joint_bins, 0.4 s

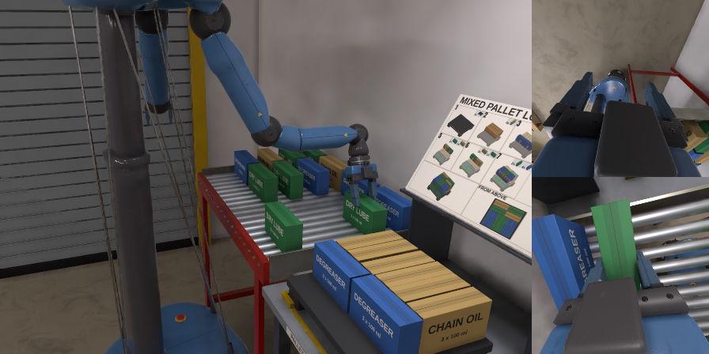R joints 16 21 69 -22 -90 88, 522 -430 94, -10 -36 -93, -97 25 1, 55. L joints 69 21 89 0 -109 1, 252 658 184, 0 0 -100, 94 -34 0, 94. Torso joints 819. Base. Camera -542 -1395 687, 53 77 -34, 83 -56 1

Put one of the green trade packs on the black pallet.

128 121 156 128 110 121 121 128 128 128 128 128 128 255 128 128 128 128
